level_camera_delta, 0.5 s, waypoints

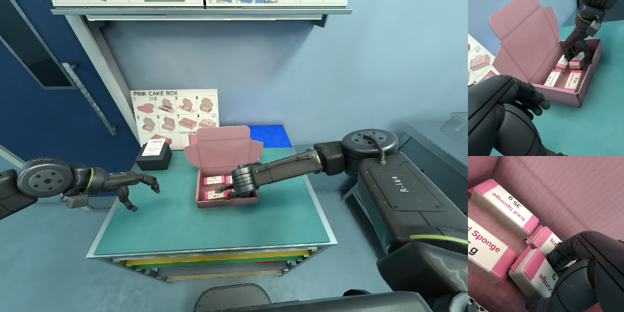R 12 547 335, 1 100 -9, -9 9 99, 32, tips 13 18 104, 18 63 105, 4 62 105, -10 62 102, -24 60 92. L -255 410 224, 25 95 -18, -58 0 -82, 58, tips 12 -4 104, 18 -74 105, 4 -75 105, -10 -75 102, -23 -76 91. Base. Head -5 46. Camera 1451, 0 72 69, 100 0 0

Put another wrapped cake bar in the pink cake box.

R509508497500499483485t501512497i500491498m500499500r500498500l500501500 L500501501500500500501t500500500i500500500m500500500r500500500l500501500 E499500
